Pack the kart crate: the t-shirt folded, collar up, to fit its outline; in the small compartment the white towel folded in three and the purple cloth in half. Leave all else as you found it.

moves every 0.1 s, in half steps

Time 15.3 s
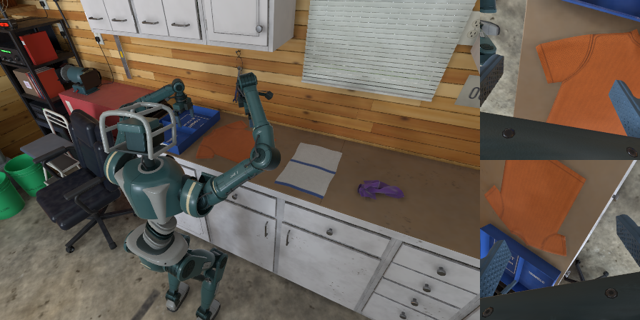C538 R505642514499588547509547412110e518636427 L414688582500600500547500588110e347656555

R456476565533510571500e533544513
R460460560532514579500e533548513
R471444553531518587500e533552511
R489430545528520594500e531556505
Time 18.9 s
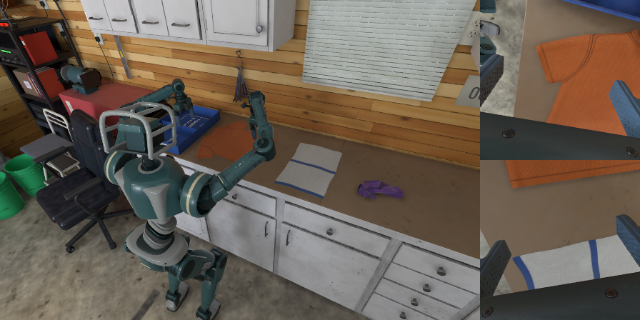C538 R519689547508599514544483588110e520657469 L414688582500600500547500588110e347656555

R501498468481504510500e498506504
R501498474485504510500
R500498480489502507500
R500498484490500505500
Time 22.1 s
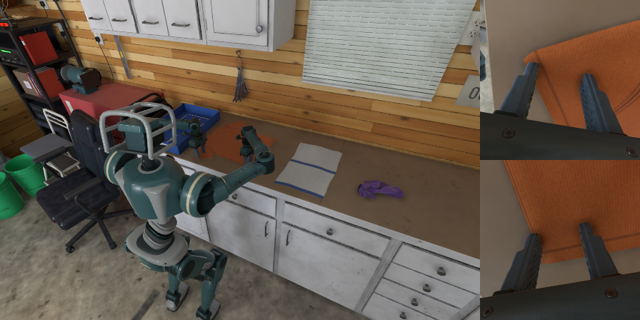C538 R503743548500600500555500584040e521682476 L428743572500600501555500584044e354678560

L500500500
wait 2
R500502500 L500502500
R500504500 L500504500
R500508500 L500506500
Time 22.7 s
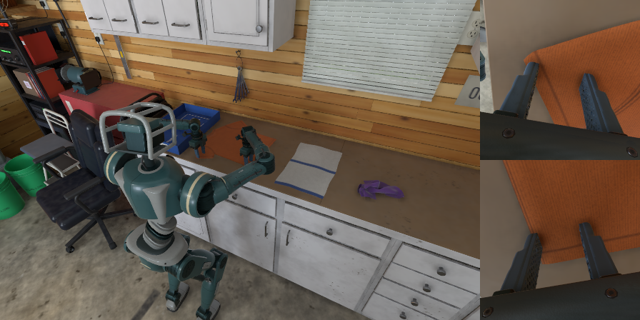C538 R503743548500600500555500584040e521682476 L428743571500600500555500584044e354678560

R500508500 L500508500
R500508500 L500508500
R500510500498500500495 L500510500498498500494
L500508500
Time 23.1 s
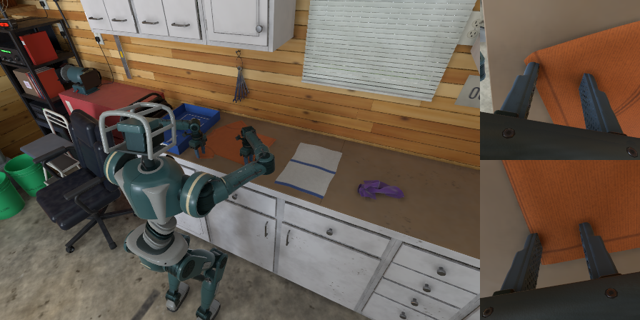C538 R503743548500600501555499584037e521682476 L428743571500600500555500584039e354679560

R500508498 L500508502500500500500
R500508498
R500508500498500500494 L500508502500500500494
hold
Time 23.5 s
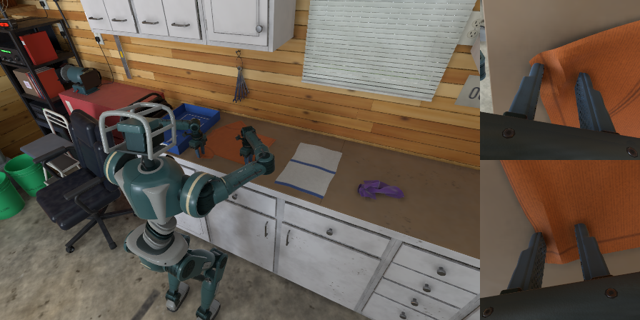C538 R503743548501600501555499584030e521682476 L429743571500600500555500584032e354679560

R500510498498500500495 L500506500500500500494
R500508498
hold
L500508502
R500508498498500500495 L500508502500500500495
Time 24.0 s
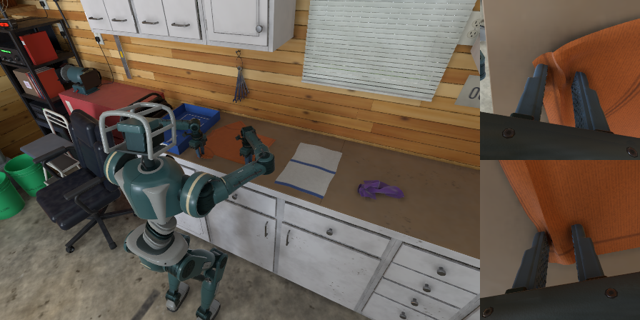C538 R503743548501600500555499584025e521682476 L429743571500600500555500584027e354679560

hold
L498506500
R500510500
R500510498500500502494 L500508500500500500494
R500508498
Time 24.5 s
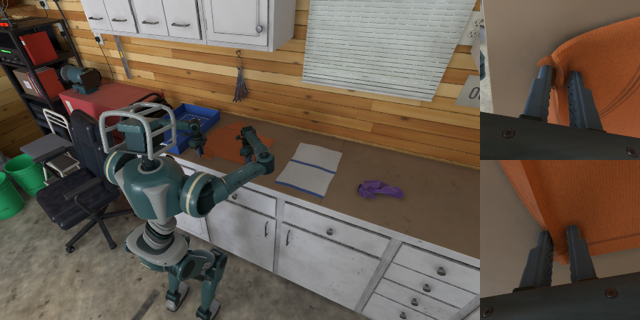C538 R503743548500600501555499584015e521682476 L429743571501600500555500584016e354679560

R500508498498500500500
hold
R500510500498500500495 L498508502500500500494
hold
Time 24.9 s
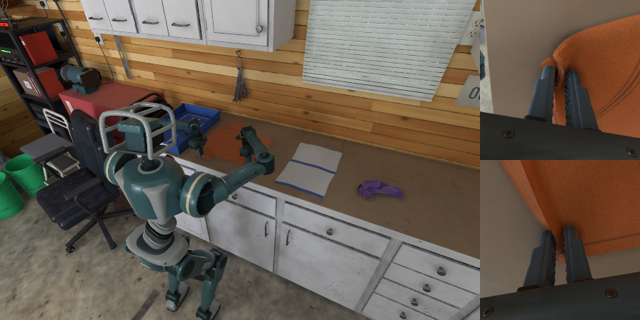C538 R503743548501600501555499584010e521683476 L429743571501600500555499584011e354679560

R500508498
hold
R500510498498500500497 L500508500500500502497
R500508500498500500497 L500508500500500502497
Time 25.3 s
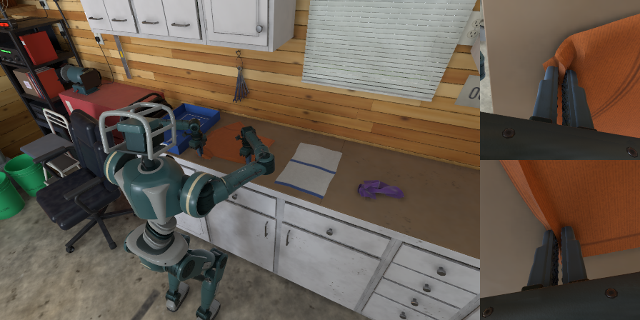C538 R503743548501600501555499584006e521683476 L429743571500600500555499584006e354679560

L500508502500500500497
R500510498
L498506500
hold
R500508498
L500508500
hold
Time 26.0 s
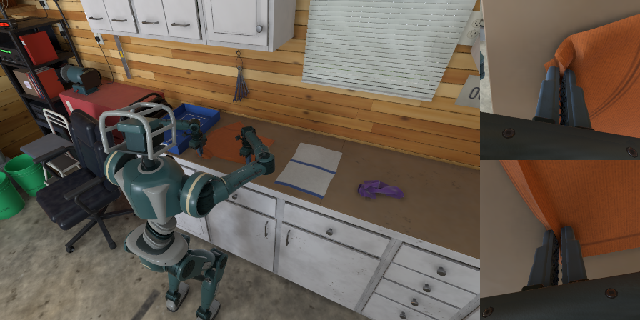C538 R503743548501600501555499584006e521683476 L429743571501600501555499584004e354679560

hold
hold
R500510500
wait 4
R500508498
hold
hold
L498506500
hold
hold
R502510500 L500508500
hold
R500508498498500500495
hold
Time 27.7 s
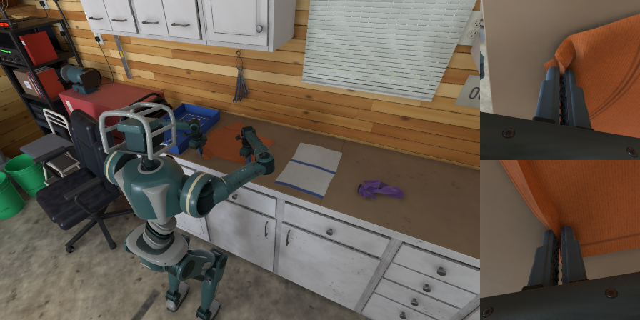C538 R503743548501600500555499584006e521683476 L429743571501600501555499584004e354679560

hold
R502510500
hold
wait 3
R499502494 L498500496
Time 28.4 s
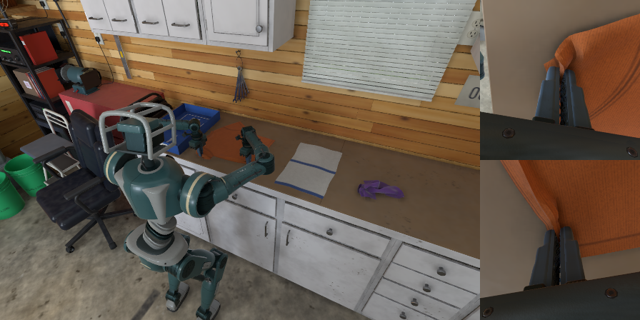C538 R503743548500600500555500584004e521683476 L429743571501600501555499584004e354679560

R499494490 L495492492
R499488488 L495486488
R499484488 L495484486
R496490482 L494490481
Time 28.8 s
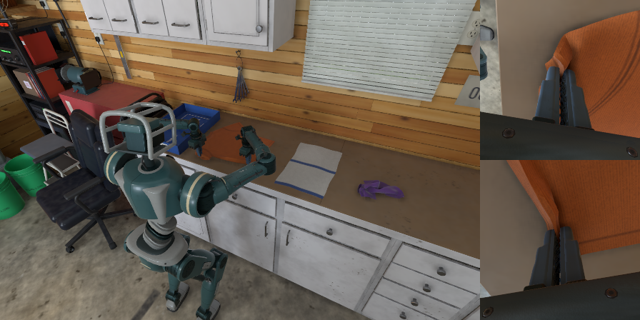C538 R503741546500600500555500584004e522682474 L428741569501600500555499584004e352678560

R494496477500498500500 L493496473498498502500
R493500473 L493500467
R493500473500498500500 L491500467500498500500
R493500473500498500500 L491500469500498500500
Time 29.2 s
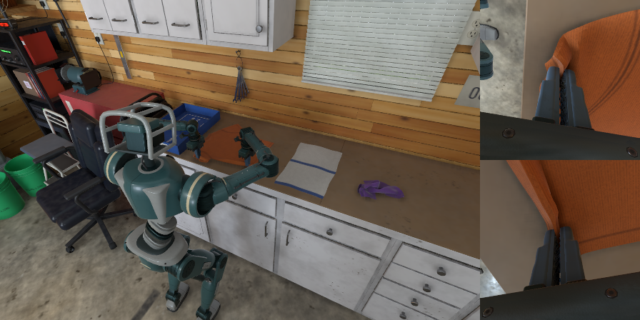C538 R501741540501600500554500584004e525681470 L426740563500600500553500585004e350677560

R493500475500496500500 L493500469498498500500
R493500475 L493500467498498500500
R493500473 L491500467
R493500473498498500500 L491500467500498502500e492488499
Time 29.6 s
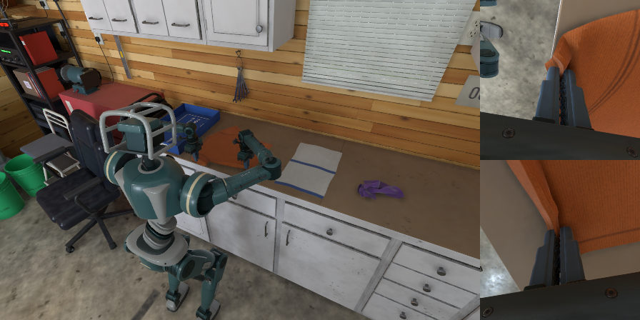C538 R500740535501600500552499585004e527682465 L424740556500600500552500585004e349677560

R493500473 L491500467500496502500
R493502473500498502500 L493500467
R493500473500496502500e510492477 L491500469498498500500
R493500473e506492483 L491500469
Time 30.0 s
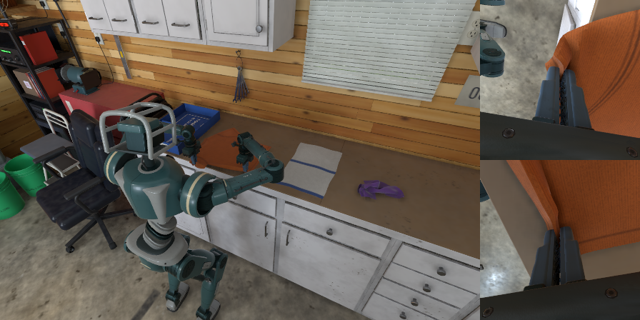C538 R498740529500600500550500586004e529681461 L422740549500600500550501586004e348676559

R493500473500498500500 L491500467500498500500
R493502473500498500500 L493500467
R493500473 L493500467498498502500
R493500473498498500500 L491500467498498502500
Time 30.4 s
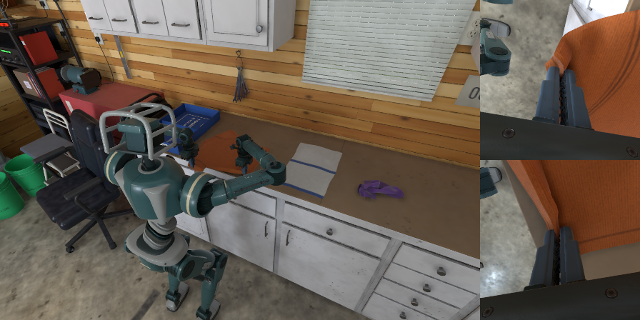C538 R497740523500600500549500587004e531681456 L420740541499600500549501587004e348676559

R493500473498496500500 L491500467500498500500
R493500473 L491500469500498500500
R494500477500498500500 L493500471498498500500
R497500486 L496500480498498500500
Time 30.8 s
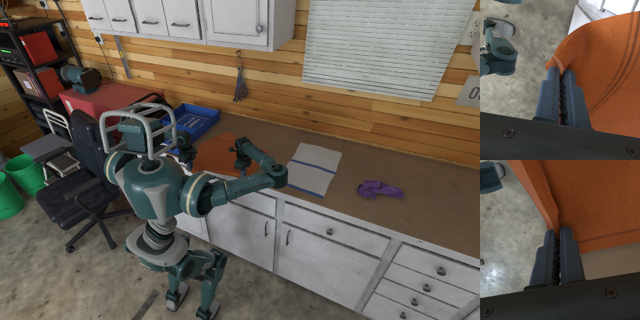C538 R495740517500600500547500588004e532681452 L419740535499600499548501588004e348675559

hold
hold
hold
R500498500 L503492506502500500500
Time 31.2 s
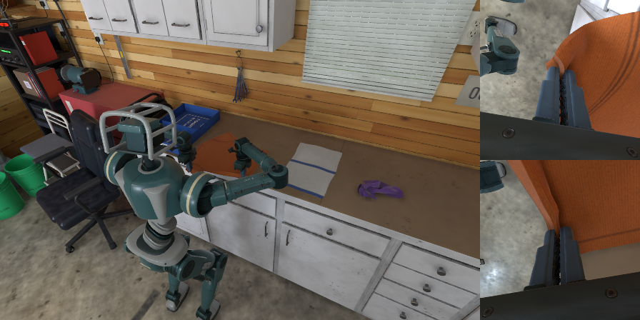C538 R495740516499600499547501588004e532681452 L418740534499600499547501588004e348676559

R500494500498500500500 L505482512
R500490500496498500500 L507474513
R500488502496498500500 L510472515498500500500
R500488502496500502500 L510470521
